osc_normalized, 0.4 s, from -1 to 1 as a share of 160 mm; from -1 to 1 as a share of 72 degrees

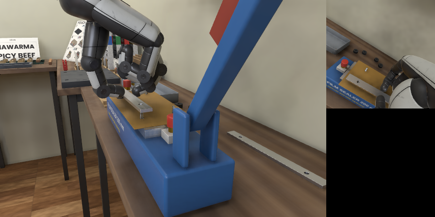R 511 -93 86, 0 11 -99, 100 -1 0, 0, tips 25 57 154, 25 90 155, 9 64 89, -15 61 79, -31 59 72. Base. Camera 411 -507 205, 37 88 -31, 92 -39 0

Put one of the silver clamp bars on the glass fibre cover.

[0.001, -0.005, -0.013, 0.000, 0.000, 0.000, 1.00, 0.000, 0.000, 0.000, 0.000, 0.000, 0.000, 0.000, 0.000, 0.000, 0.000, 0.000, 0.000, 0.000, 0.000, 0.000, 0.000, 0.000, 0.000]
